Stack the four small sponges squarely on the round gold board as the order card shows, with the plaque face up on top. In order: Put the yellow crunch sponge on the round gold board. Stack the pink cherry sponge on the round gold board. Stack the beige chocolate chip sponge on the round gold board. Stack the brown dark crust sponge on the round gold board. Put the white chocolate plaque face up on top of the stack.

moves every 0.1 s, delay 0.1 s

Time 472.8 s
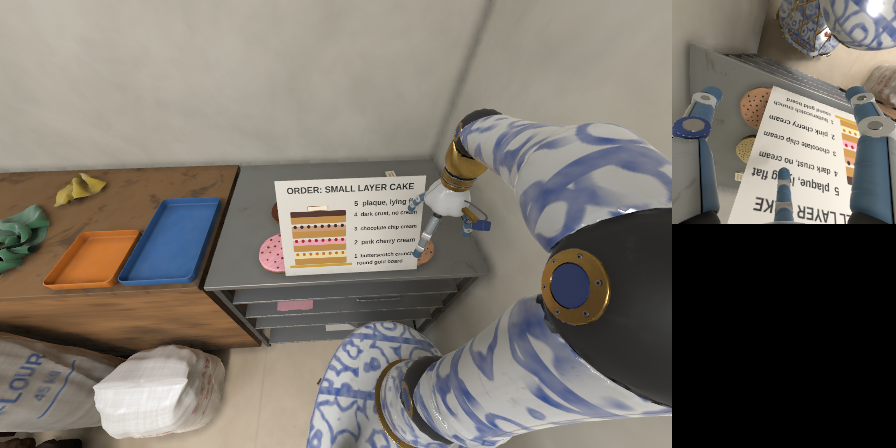C550 R560615343500600500401500511142t500418647i571541647m429541647e544531266

hold
R500497500
R500490500e500491500
R500482500e500482500
R500476500e500477500
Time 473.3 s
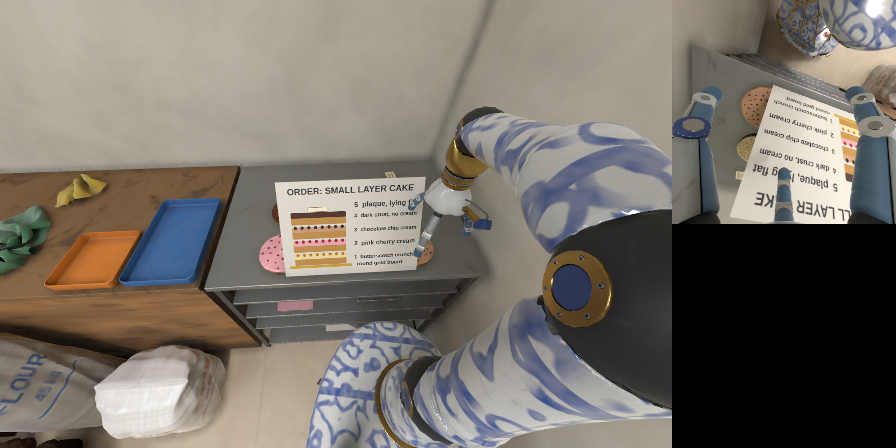C550 R560614343500600500401500511142t500418647i571541647m429541647e544531266

R500474500e500478499
R500476500e500479499
R500479500e500479500
R500485500e500479502
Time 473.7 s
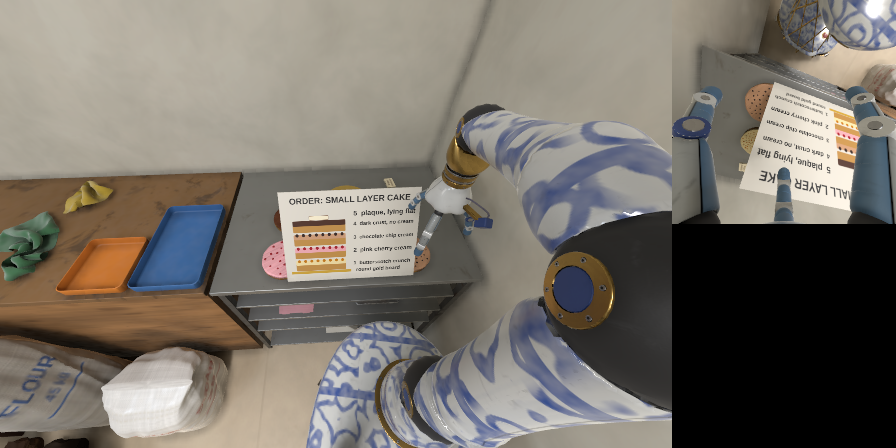C550 R560613343500600500401500511142t500418647i571541647m429541647e544532266

Re500487502
hold
hold
hold
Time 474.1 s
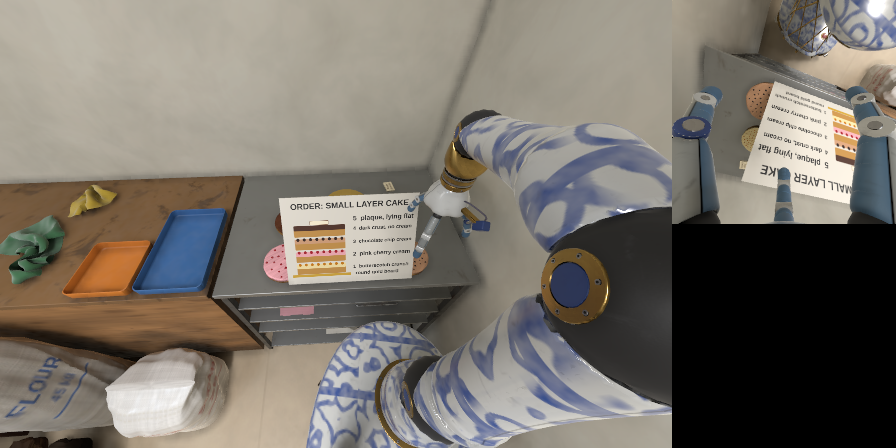C550 R559615343500600500401500511142t500418647i571541647m429541647e544531266

hold
hold
B505499504
B514497509
B523496515
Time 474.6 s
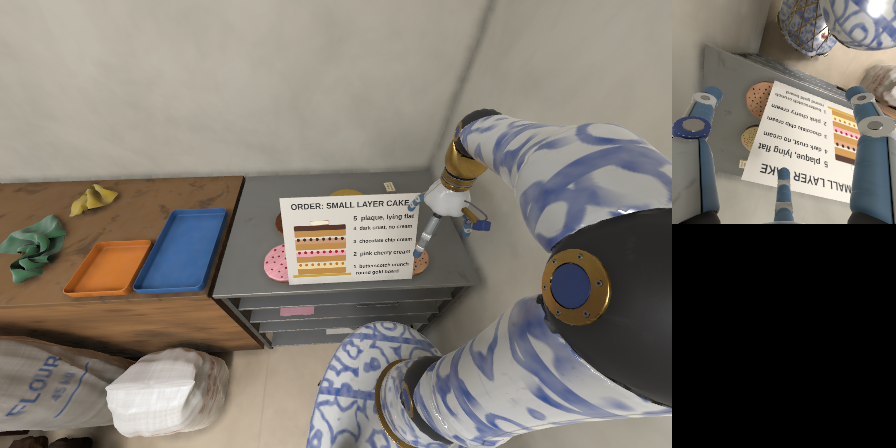C550 R560614344500600500401500511142t500418647i571541647m429541647e544531266

B531494520
B537493524
B541493526
B542493527
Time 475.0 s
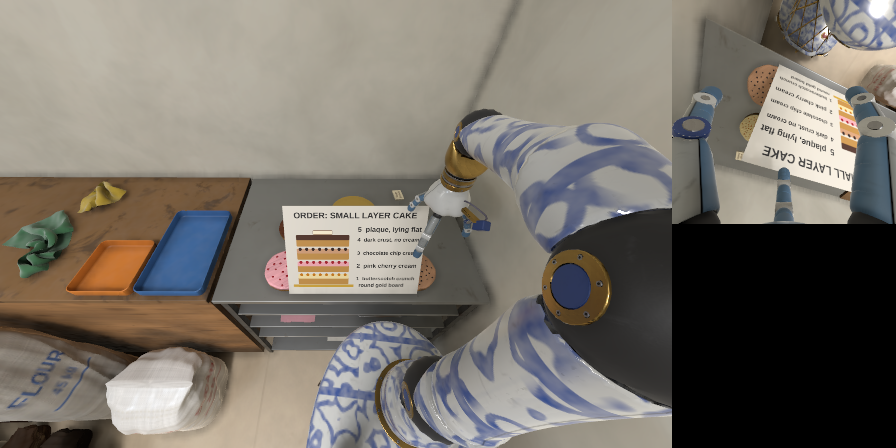C550 R559615343500600500401500511142t500418647i571541647m429541647e543531264

B543492528
B540493526
B535494523
B528495518
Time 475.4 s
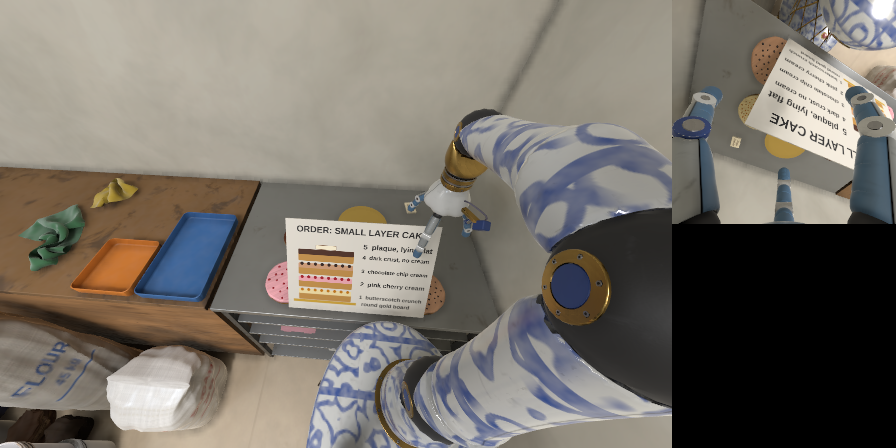C550 R559615343500600500401500511142t500418647i571541647m429541647e543531264

B520496513
B511498507
hold
hold
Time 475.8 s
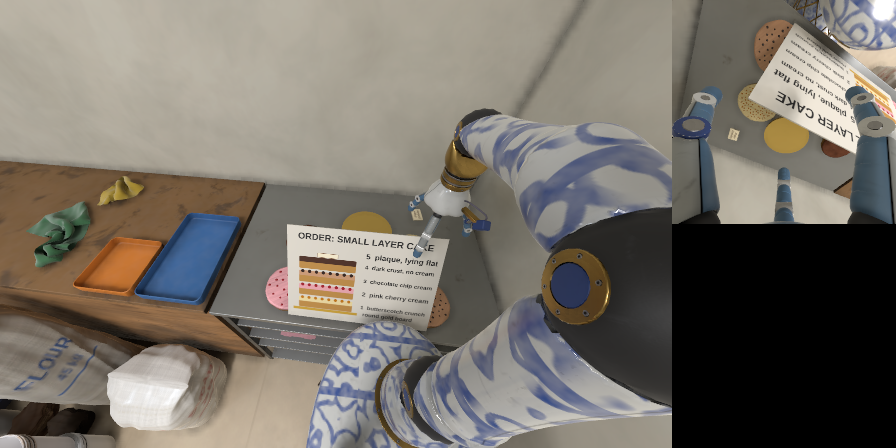C550 R559615343500600500401500511142t500418647i571541647m429541647e543531266

hold
hold
hold
hold
R503498508500503500500
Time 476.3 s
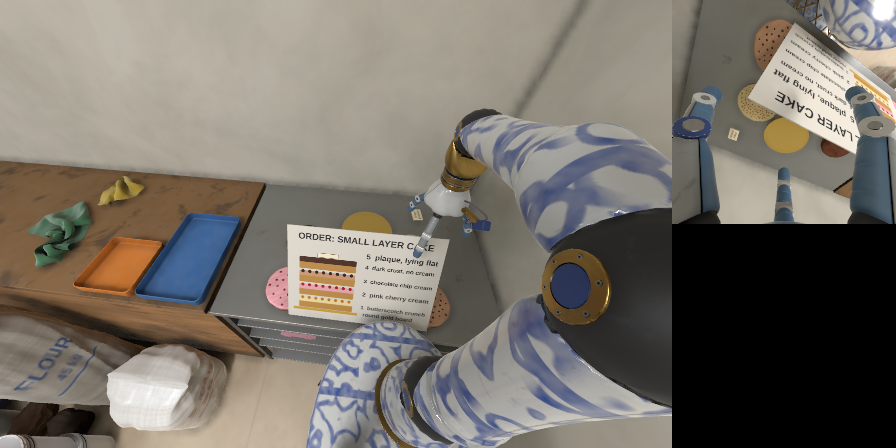C550 R560615343500600500401500511142t500418647i571541647m429541647e544531266

R507496518500507500500
R511496528500509500500
R515497534500509500500
R518498540500508500500
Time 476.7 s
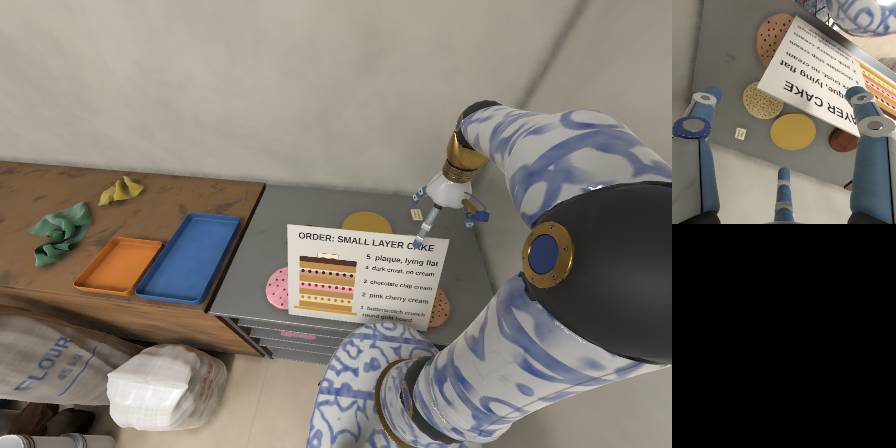C550 R562613350500600500402500519142t500418647i571541647m429541647e543532273

R520500544501508500500
R520505546501508500500
R520512545501508500500
R516527537501508499500
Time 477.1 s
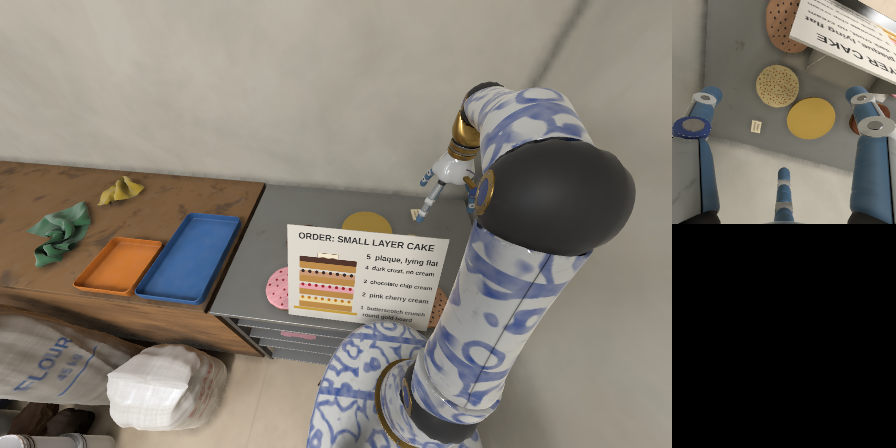C550 R569613365500600499404500529142t500418647i571541647m429541647e545537292

R511540526501509499500
R505547512501509500500
R501550501501508500500
R498551495501508500500
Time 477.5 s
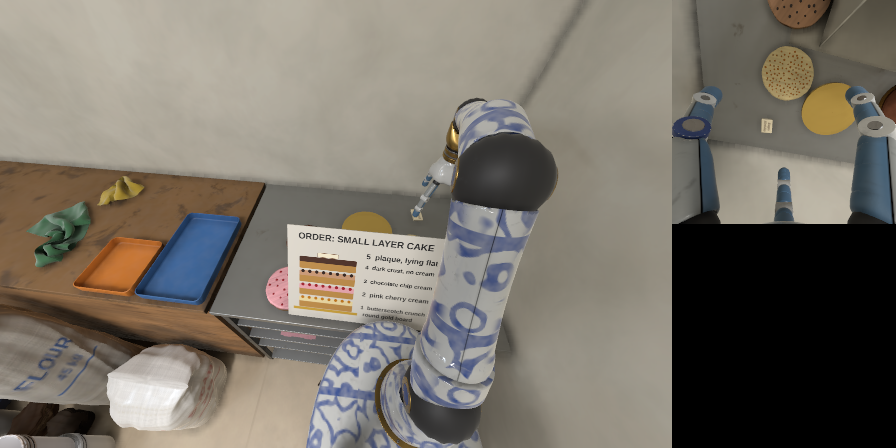C550 R575628379500600499409500542142t500418647i571541647m429541647e547545307

R496551494501509499500
R495550493501509499500
R495549491501508500500e495509513
R495542490501508500500
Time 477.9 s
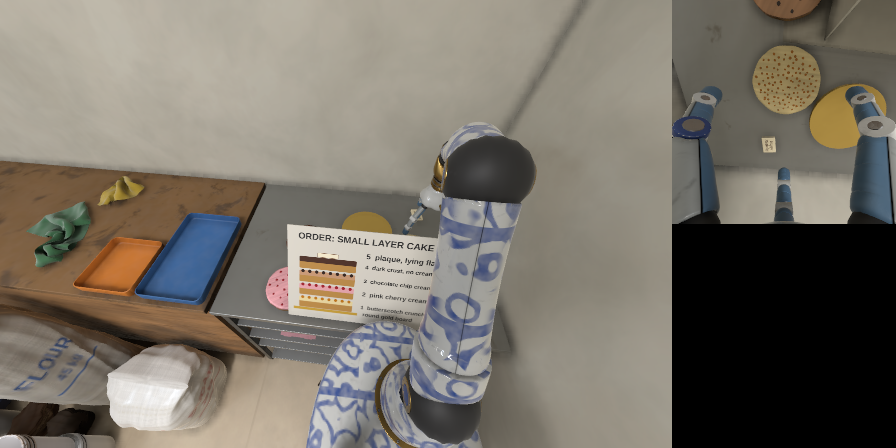C550 R574648378500600499415501552142t500418647i571541647m429541647e546548312

R495534490501508500500
R496525491500508500500
R498518493500508500500
R499510496500505500500
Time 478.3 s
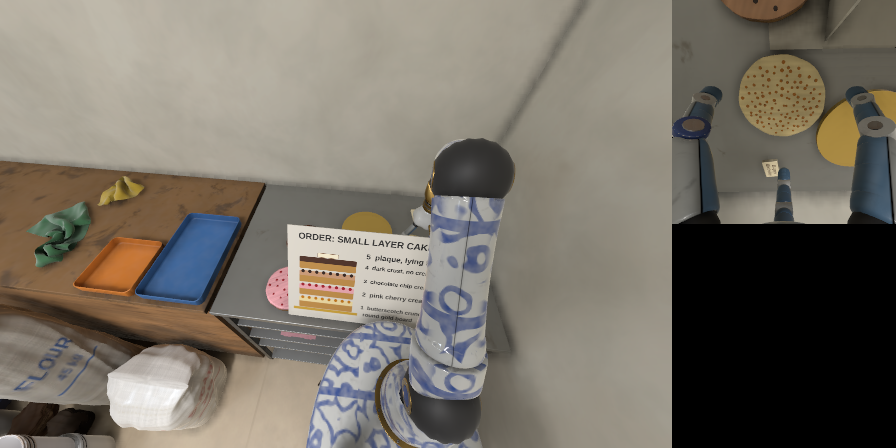C550 R572665374500600500421500562142t500418647i571541647m429541647e545552316

hold
hold
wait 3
Rt500495498i504503498m496503498
Rt500486492i513507493m487507493
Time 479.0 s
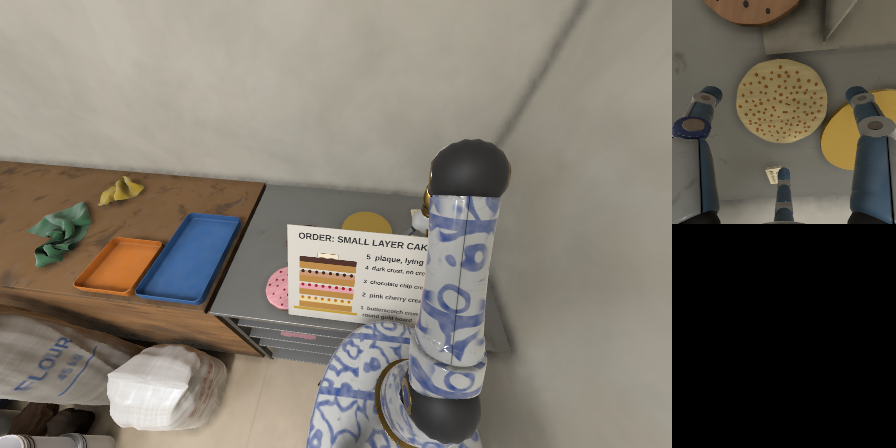C550 R572668372500600500425500566142t500418647i571541647m429541647e545552317

Rt500478485i520511486m480511486
Rt500477483i520512484m480512484
Rt500486488
hold
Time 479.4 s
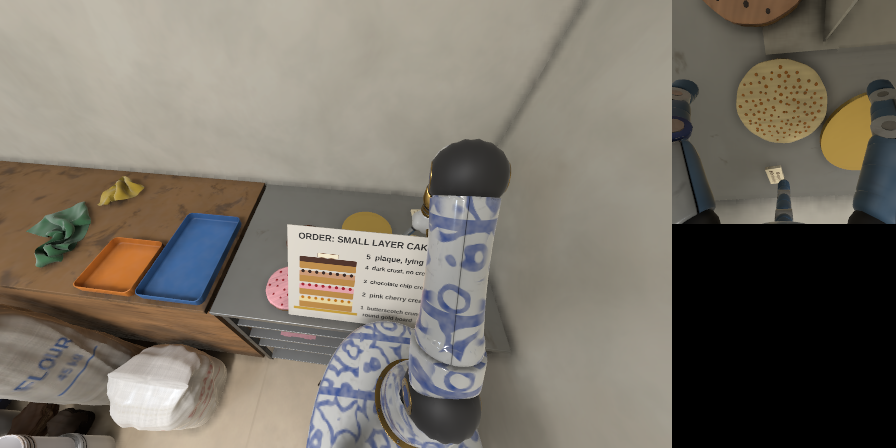C550 R572668372500600500425500566142t500397633i588551636m412551636e545552317

Rt500499498i503502497m497502497
hold
R500501500t500502502i498498502m502498502
R500508500t500508507i492495506m508495506
R500517500t500512510i489493508m511493508
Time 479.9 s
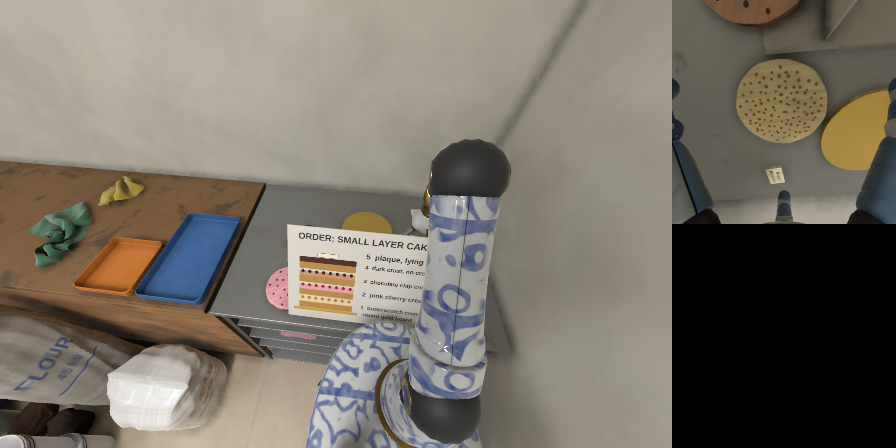C550 R572668372500600500425500566142t500392628i595555629m405555629e545552317

R501525501t500511509i490494508m510494508
R501530501t500506505i491495507m509495507
R500528501t500506503
R499523500t500505502i494497503m506497503
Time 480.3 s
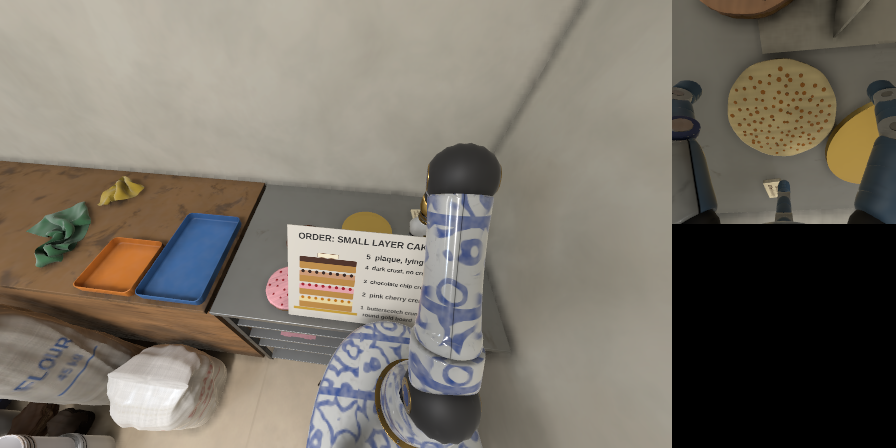C550 R572676373500600500425500566142t500403638i584549637m416549637e546557322

R500515500t500511505i486492506m514492506
R500509500t500498499i498499501m502499501
R500504500t500503501i491495504m509495504
Rt500500502i503502500m497502500
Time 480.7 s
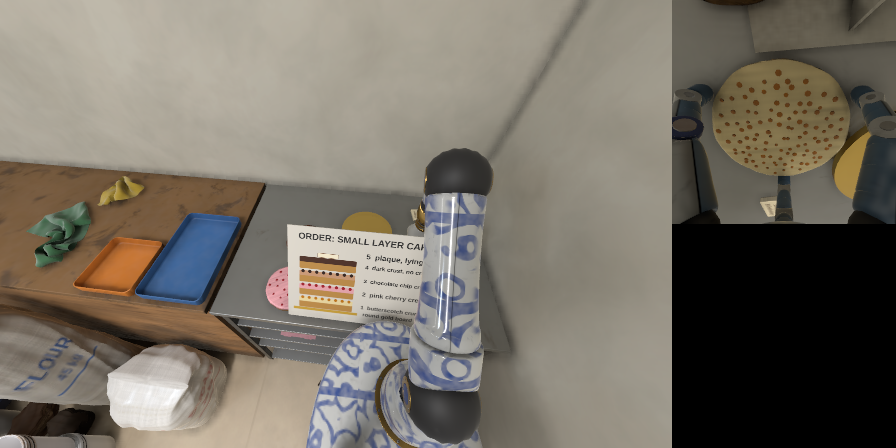C550 R572685373500600500425500566142t500412642i574543643m426543643e547561325

R500500500t500499500i506503497m494503497
Rt500499500i493496502m507496502
Rt500505503i491495503m509495503
Rt500512505i493496503m507496503
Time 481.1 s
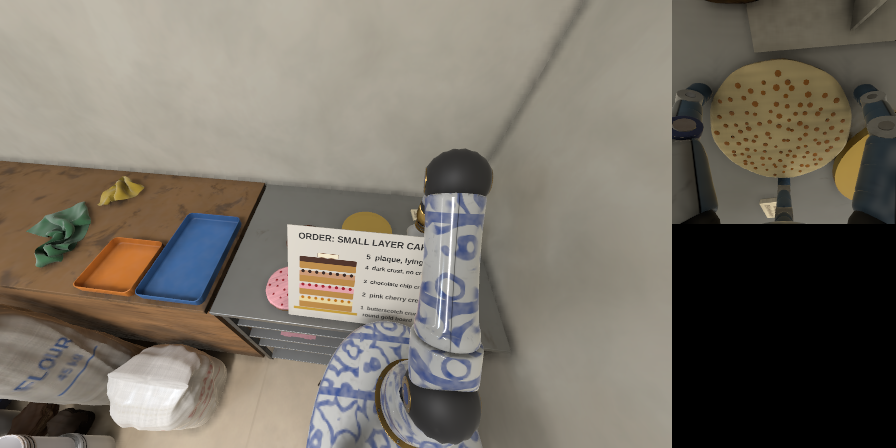C550 R572686373500600500425500566142t500410642i575543643m425543643e548561326

Rt500515504i495497501m506497501
Ri494497501m507496501
hold
Ri495497501m505497501
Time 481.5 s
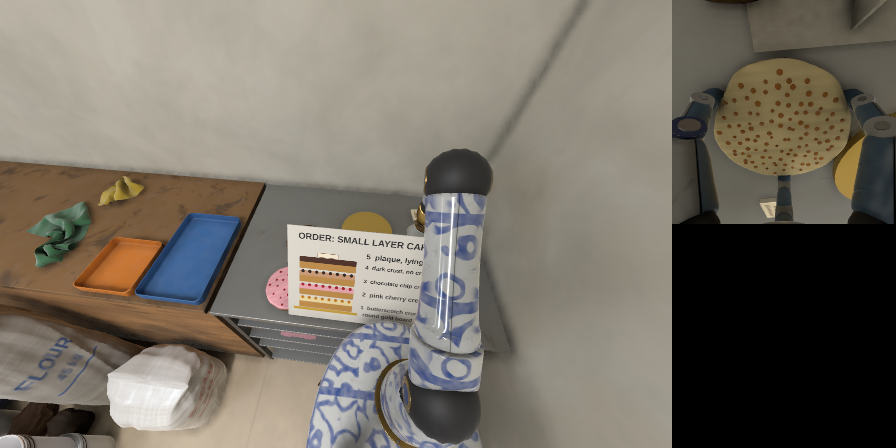C550 R572686373500600500425500566137t500423646i566538646m434539646e548561326

Rt500503501
Rt500504501
Rt500505501
Ri494496501m507495502
Rt500514503i481489503m520488503
Rt500523503i469482502m532481502
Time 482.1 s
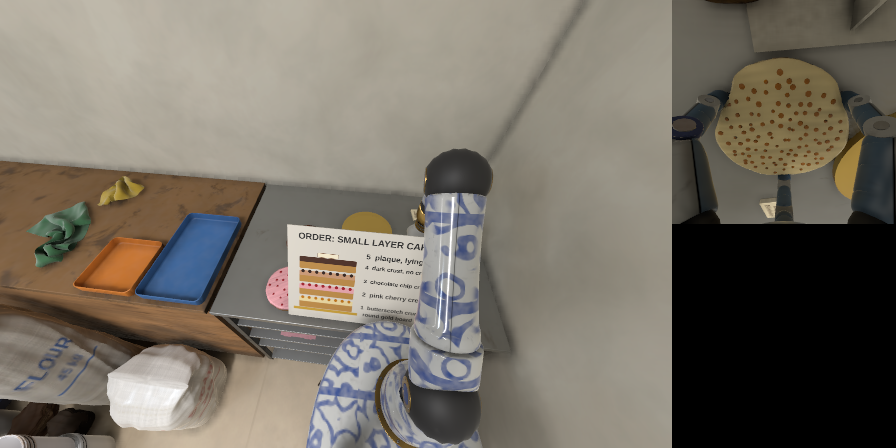C550 R572686373500600500425500566130t500426646i563536647m436537646e548561326

Rt500526502i467481499m534481499
Rt500517500i476486499m523486499
Rt500509499i488493498m512493498
R500502499t500508497i493496497m508495497
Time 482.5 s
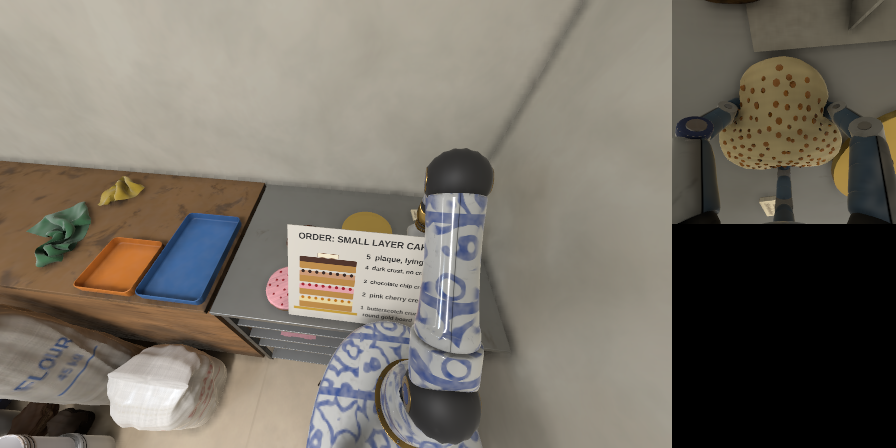C550 R572685373500600500425500566081t500446649i540522648m460523648e548561325

Rt500508498m506497498
Ri496498499m505497499
Rt500506499i496498499m506497499
Ri497499500m505497500
R500498500t500503500i498499500m504498500
R500494500m503498500
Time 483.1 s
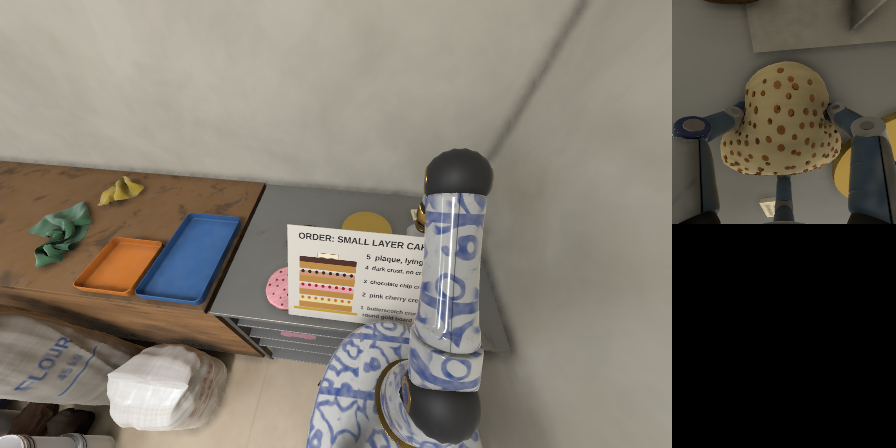C550 R572686373500600500425500566077t500451646i539522646m460523646e548561325

R501489500i498499500
R500485500
R500480499t500502500i498499500m503499500
R500476499
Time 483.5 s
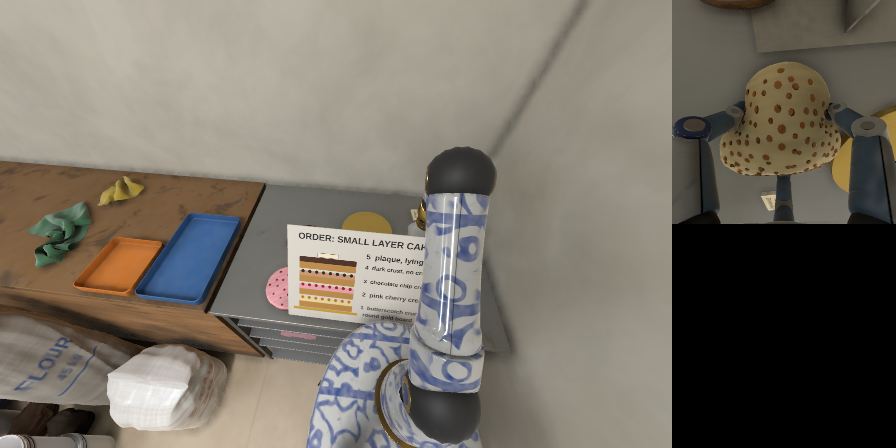C550 R572683373500600500425500566078t500451647i540523647m460523647e547559324

R501475500
R501477500
R500483500m503498500
Re495498497
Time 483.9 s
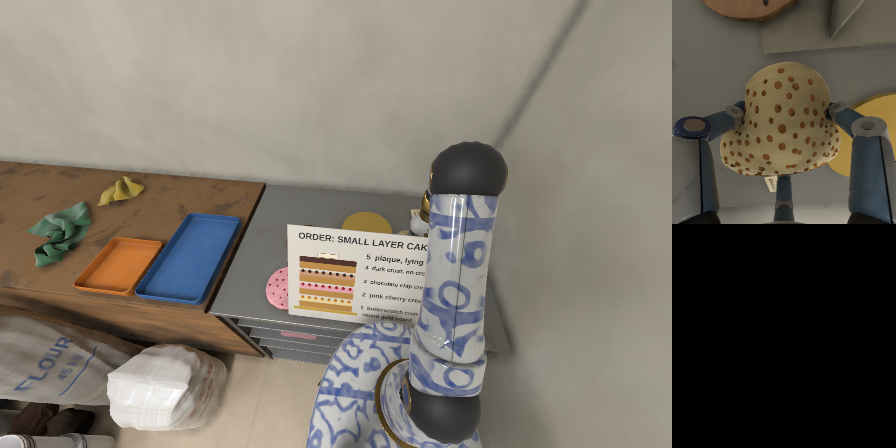C550 R572672373500600500425500566079t500450647i541523647m460523647e546554319

hold
hold
Ri498499500
R497498502
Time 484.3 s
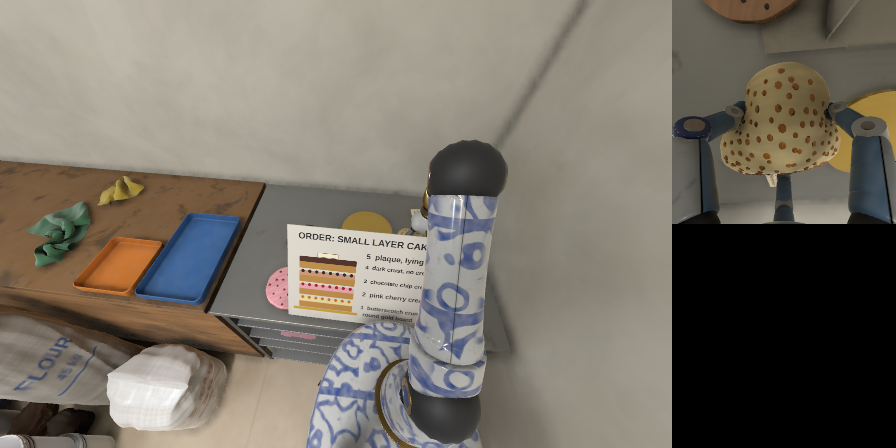C550 R572670373500600500425500566079t500450647i541523647m459523647e545553318

R490495507
R483494512
R476493515
R471493519
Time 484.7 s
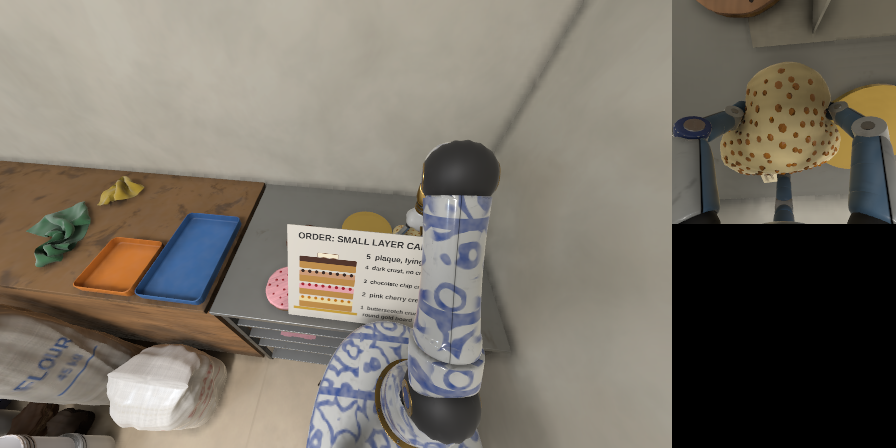C550 R567668376500600500425500566080t500450647i541523647m459523647e543553318

R466493523
R461494526
R457496528
R455501529
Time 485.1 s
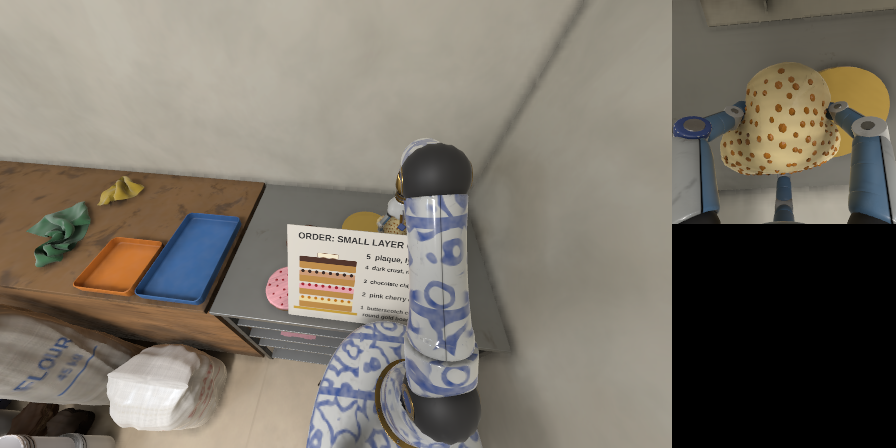C550 R552666386500600499425501566080t500450647i541523647m459523647e536556321

R455508528
R462516523
R473525516
R483528510e488521513
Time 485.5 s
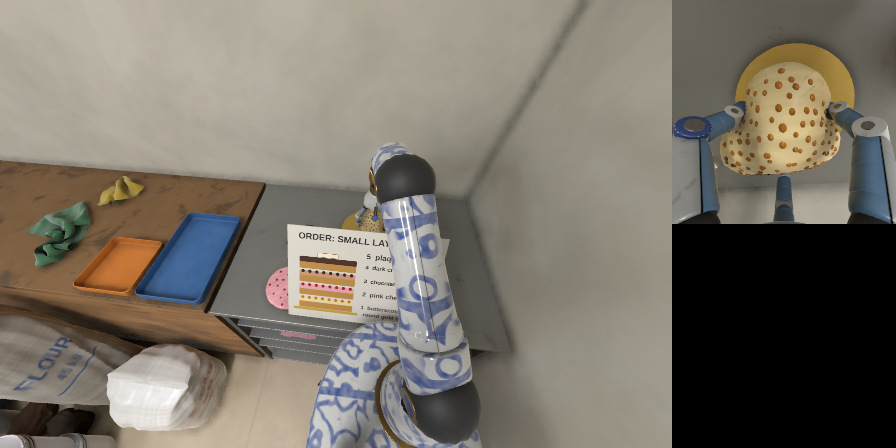C550 R536669396501600499425501566080t500450647i541523647m459523647e528565327

R491526506
R496519503
R499514501
R499508500t500499500i500501500m500500501
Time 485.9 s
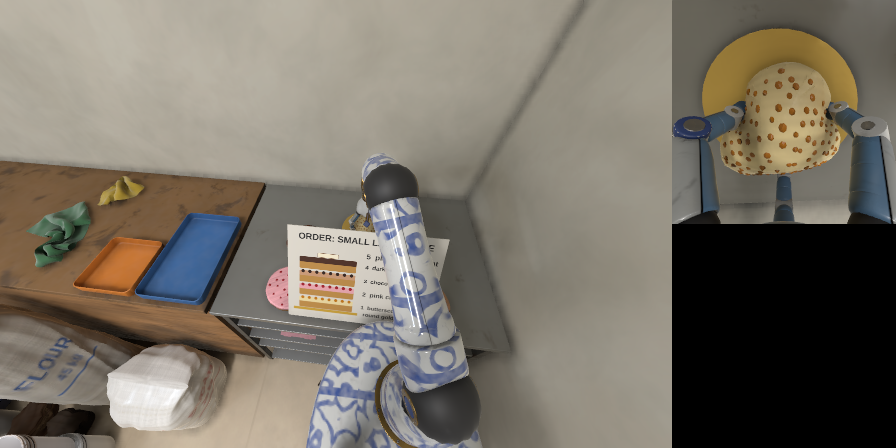C550 R531681399500600499425501566080t500450647i541523647m459523647e525573332

Rt500488502i511507502m489506502
Rt500475501i522513501m477513501
Rt500476499i524514499m476514498
Rt500482498i518510498m481511497
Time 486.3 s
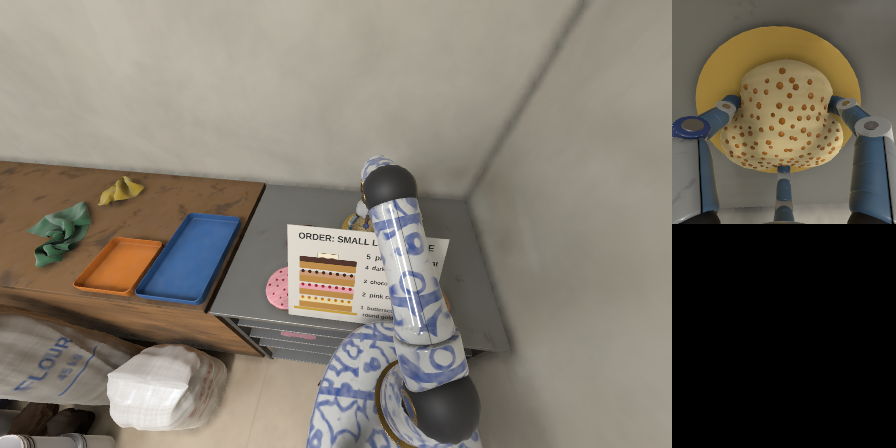C550 R531682399500600500425500566105t500438649i552530649m448530649e525574333

Ri508505498m491505498
Rt500497499m497502499
hold
Rt500501500m501500500
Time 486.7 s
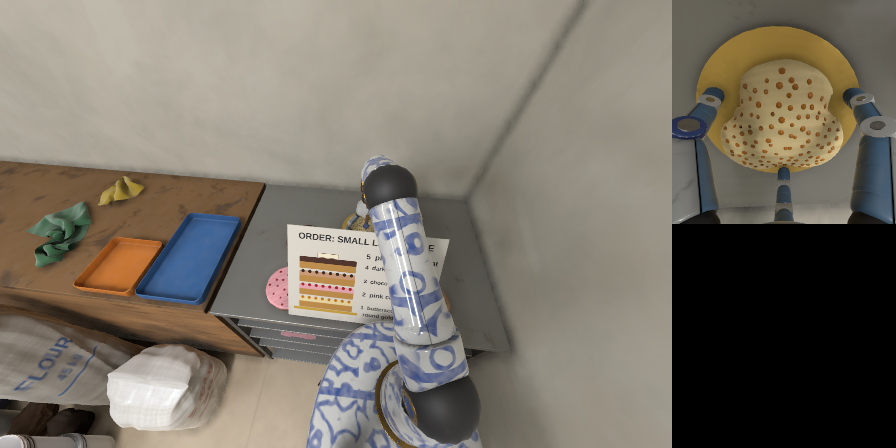C550 R531682399500600500425500566142t500420647i568540647m431540647e525574333

hold
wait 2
R499491500
R497480499
R491471495
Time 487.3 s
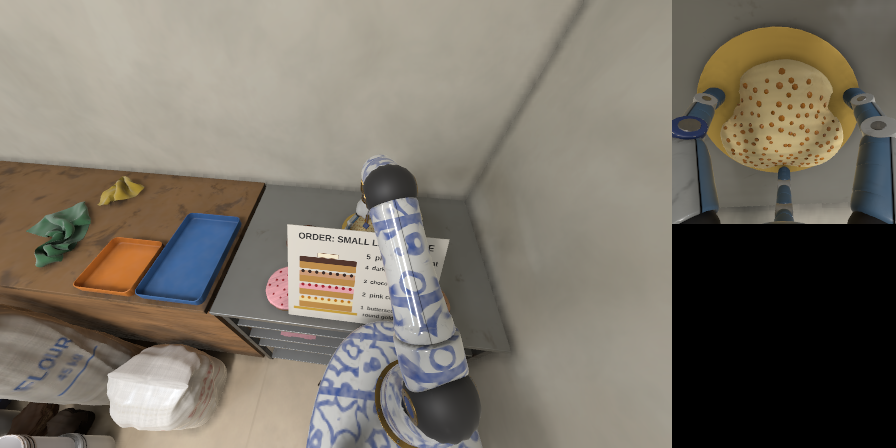C550 R531681399500600500425500566142t500421647i568540647m431540647e525573332

R483469491500501500500
R470473486500503499500
R459481483500505498500t500503500i498498500m502498500
R452490481499507498500t500508500i493496500m507496500
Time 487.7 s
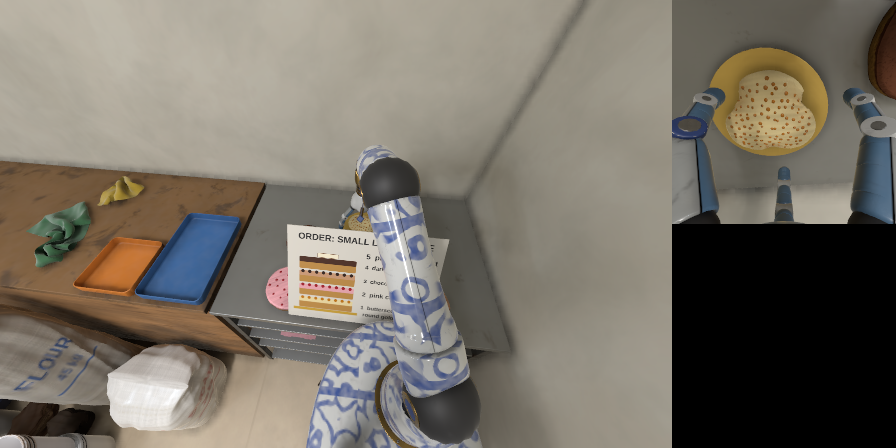C550 R523669396500600500426500568142t500421647i568540647m431540647e521565326

R450496480499507499500t500511500i490494500m510494500
R449499480500507499500t500510500i490494500m510494500
R450499481500507499500t500507500i490494500m510494500
R450499481500507499500t500505500i490494500m510494500e472503485
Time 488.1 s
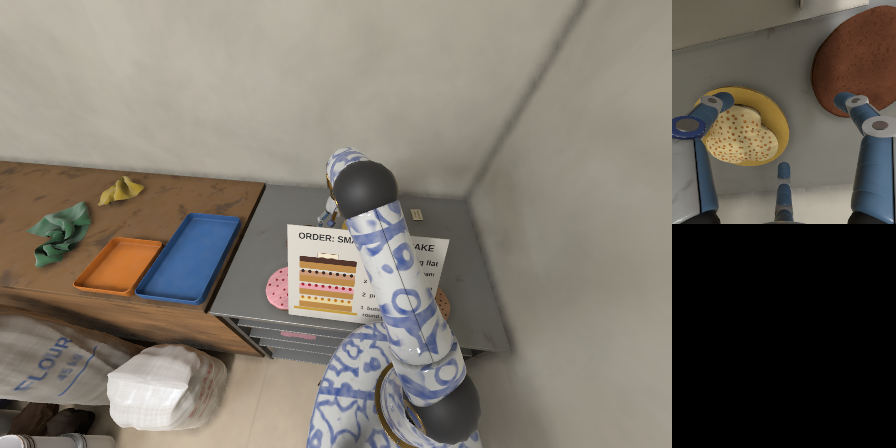C550 R505667389503600500433502574123t500431647i560535647m440535647e510562318

R451499481499507499500t500505500i490494500m510494500
R451499481499507499500t500506500i490494500m510494500
R453499481500507499500t500507500i490494500m510494500
R454501477500507499500t500508500i490494500m510494500
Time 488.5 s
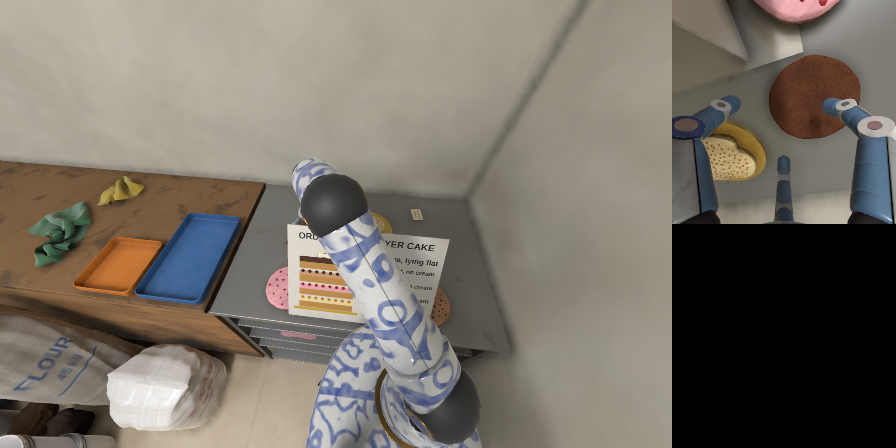C550 R482666380505600499442503581097t500439647i547527647m453527647e499563312

R456502473500507499500t500509500i490494500m510494500
R461502467500507499500t500509500i489494500m511494500
R466501459500507498500t500508500i489494500m511494500
R474500454500507498500t500510500i489494500m511494500e485492470
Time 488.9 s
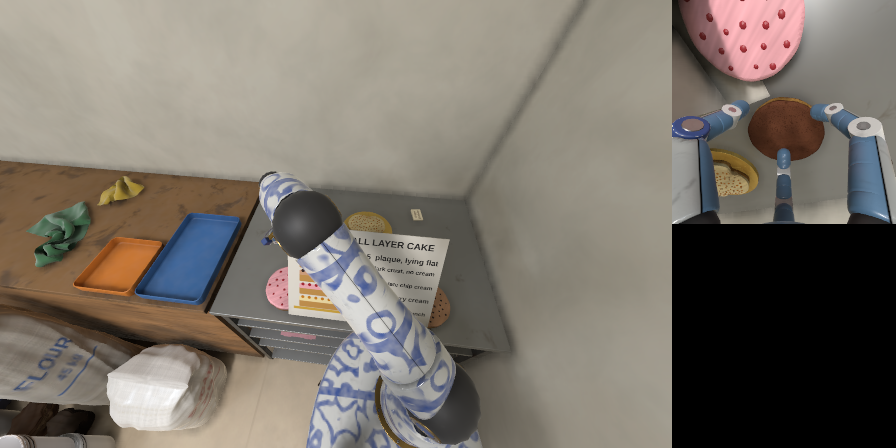C550 R465666371506600499450504586075t500448647i537521647m463521647e490565305

R481500453500507499500t500512500i489494500m511494500e489489469
R487500457499507499500t500512500i495497500m505497500
R490499464499507499500t500513500i495497500m505497500
R493500473499507499500t500513500i497498500m504498500
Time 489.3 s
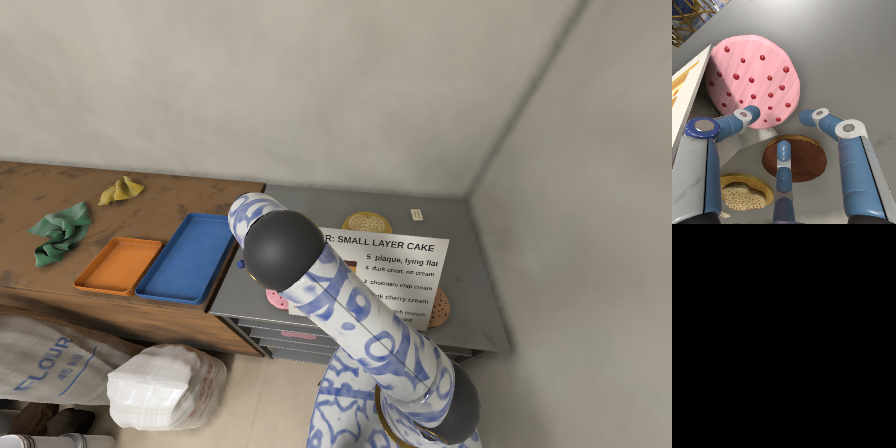C550 R455667352508600499459505591047t500461647i524514647m476514647e486561293

R495500481500506499500t500503499i495497499m505497499
R497500490500504499500t500509496i486492494m514492494
Rt500502499i499499499m501499499
R500500500t500510497i492495496m508495496
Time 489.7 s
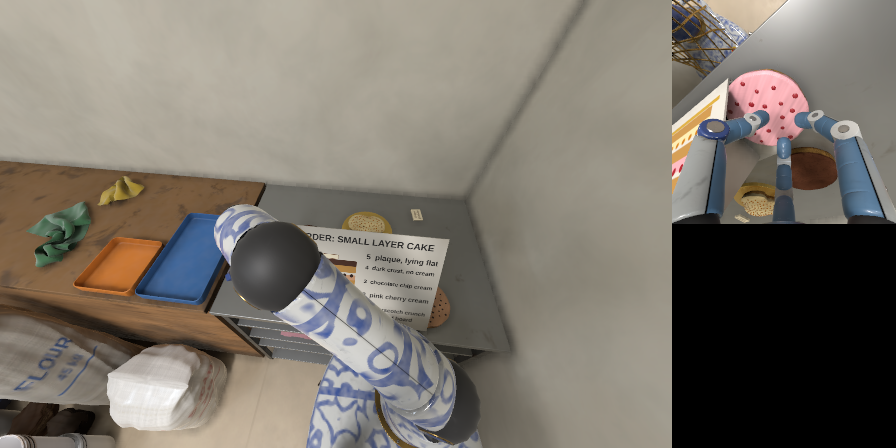C550 R452667341510599498469505595028t500473646i517510646m483510646e485559288

R501500500t500498502i506504503m494504503
Rt500499501i501501501m499501501
Rt500498502i506504503m494504503
Ri504502501m496502501
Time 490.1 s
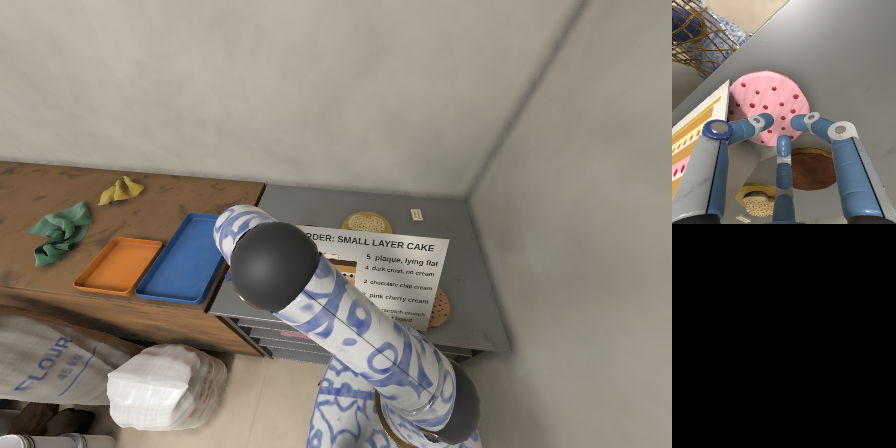C550 R452667341510599497469506595024t500477646i516509645m484509645e485559287

hold
R500501500
R501511500
R503522501
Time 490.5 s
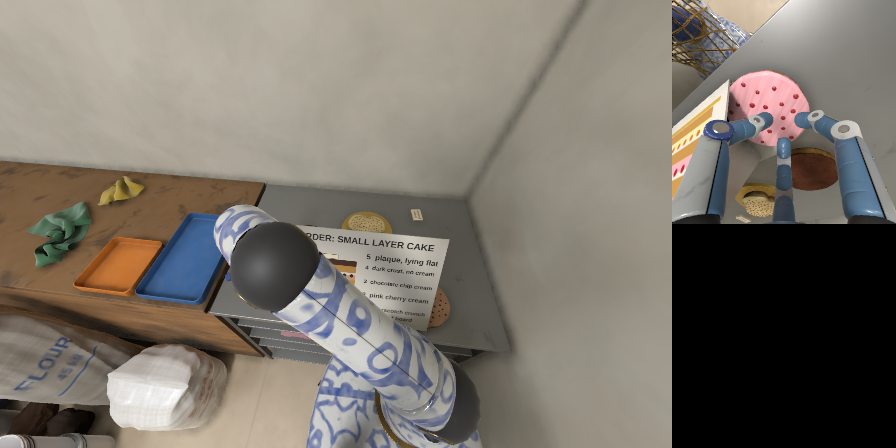C550 R452667341510599497469506595029t500477646i520511646m480511646e485559288

R504528500
R505528500
R504522500500500500500
R502514500
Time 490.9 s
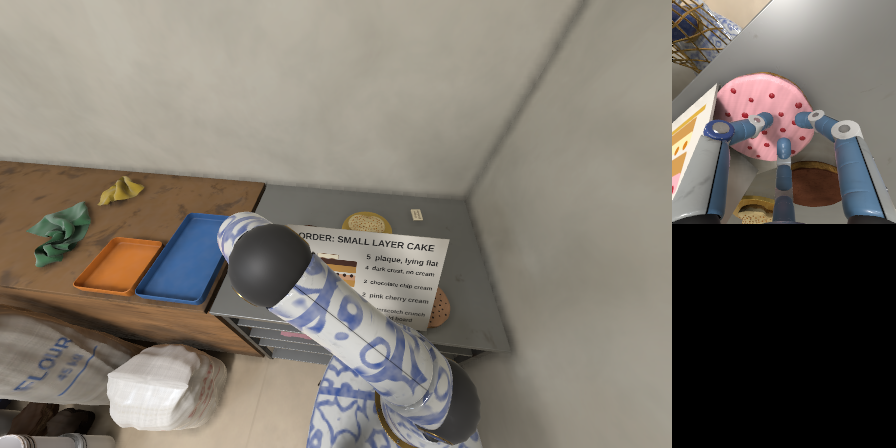C550 R453676341510599497469506595030t500477646i520511646m480511646e482564290

R497507501
R493504502
R487503503i501501501
R483502503
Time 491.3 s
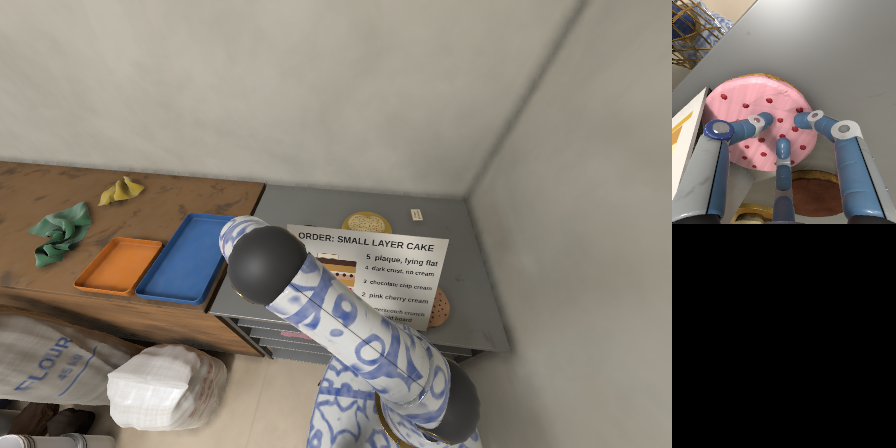C550 R453681341510599497469506595029t500477646i519511646m480511646e480566292

R478502504m501502500
R475502505i503501502m501502501
R472502505
R471502505i503501502m502502501e488520502
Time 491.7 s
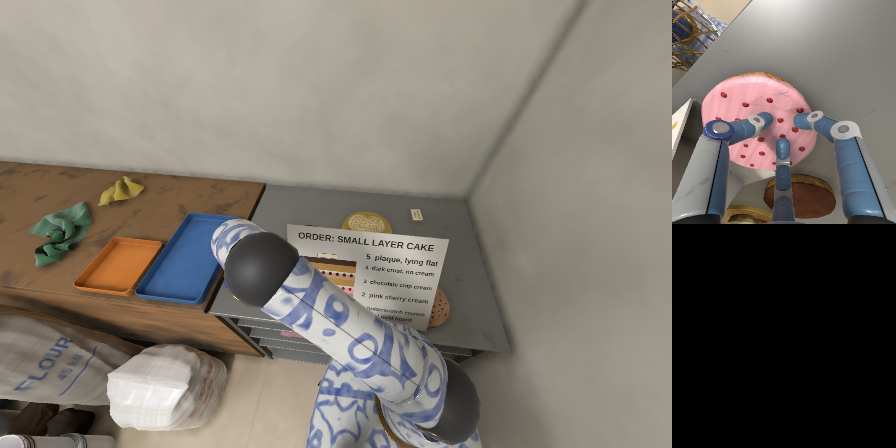C550 R445682343511599497469506595029t500477647i518511646m479510646e477571293

R474503505m502502500e489520502
R478503504i503502501
R481502503i504502501
R485502502m502503500
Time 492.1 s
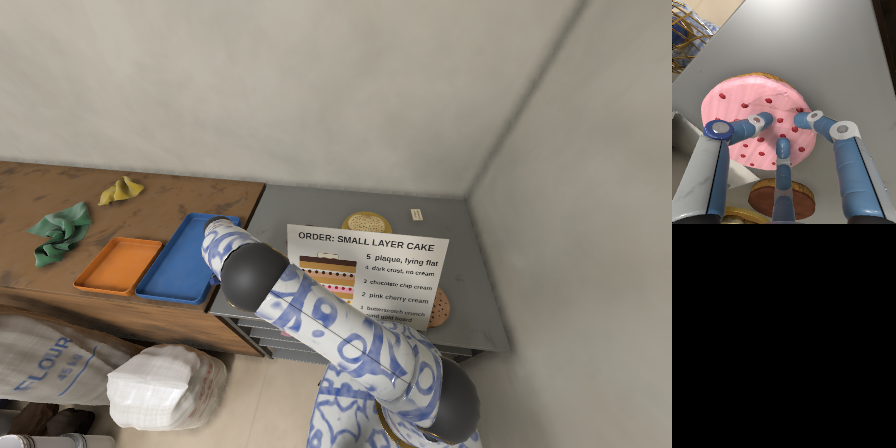C550 R435682345511599497469506595029t500477647i519511647m479511647e473579294

R491502501
R496502501
R498502500
hold
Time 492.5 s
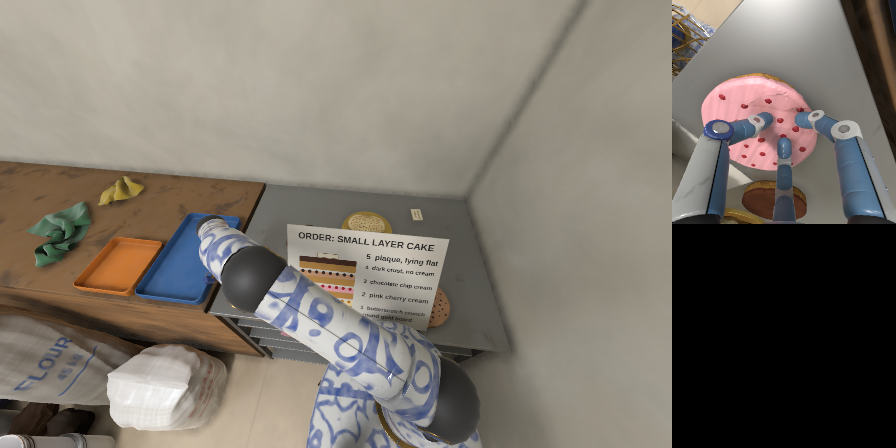C550 R430682346511599497469506595030t500477646i520512647m480512647e472581295

R499501500
R499495500500500502500
R500488500501500503500t500497501i505503501m498503500
R504479499501500503500t500491500i509505500m492505499
R509472499501500503500t500486500i511506499m487505500
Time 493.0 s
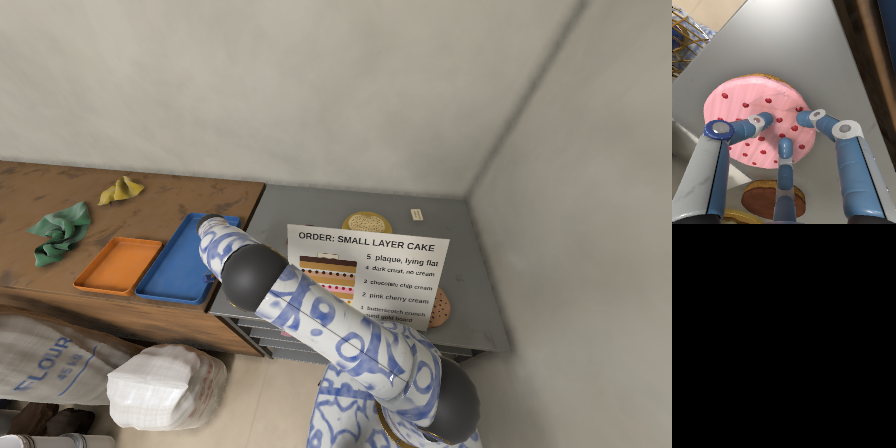C550 R430680346509600498469505595032t500477647i522513647m481514647e473579294

R515474498501500504500t500483500i513507499m484507500
R519480496501500504500t500483500i514508500m483508501
R518487496500500503500t500483500i515509500m483509500
R514492497500500502500t500482500i516509500m483509500
